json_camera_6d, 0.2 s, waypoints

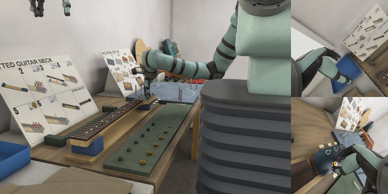R 9 -10 1149, 0 97 24, -7 -24 97, 22, tips 13 22 104, 20 57 106, 5 57 106. L -227 -209 598, 0 97 24, 94 8 -32, 70, tips 12 2 105, 18 -80 105, 3 -81 105. Base. Camera 329, 0 -97 -24
{"right": {"position": [0.009, -0.010, 1.149], "rotation": [-0.998, 0.013, -0.065, -0.066, -0.235, 0.970], "gripper": 0.022, "thumb": [0.013, 0.022, 0.104], "index": [0.020, 0.057, 0.106], "middle": [0.005, 0.057, 0.106]}, "left": {"position": [-0.227, -0.209, 0.598], "rotation": [0.335, -0.226, 0.915, 0.942, 0.083, -0.325], "gripper": 0.070, "thumb": [0.012, 0.002, 0.105], "index": [0.018, -0.080, 0.105], "middle": [0.003, -0.081, 0.105]}, "base": [0.000, 0.000, 0.000]}

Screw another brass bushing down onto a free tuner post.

{"right": {"position": [0.010, -0.019, 1.144], "rotation": [-0.991, 0.030, -0.130, -0.133, -0.234, 0.963], "gripper": 0.023, "thumb": [0.013, 0.022, 0.104], "index": [0.020, 0.057, 0.106], "middle": [0.006, 0.057, 0.105]}, "left": {"position": [-0.227, -0.209, 0.598], "rotation": [0.335, -0.226, 0.915, 0.942, 0.083, -0.325], "gripper": 0.070, "thumb": [0.012, 0.002, 0.105], "index": [0.017, -0.080, 0.105], "middle": [0.003, -0.081, 0.105]}, "base": [0.000, 0.000, 0.000]}
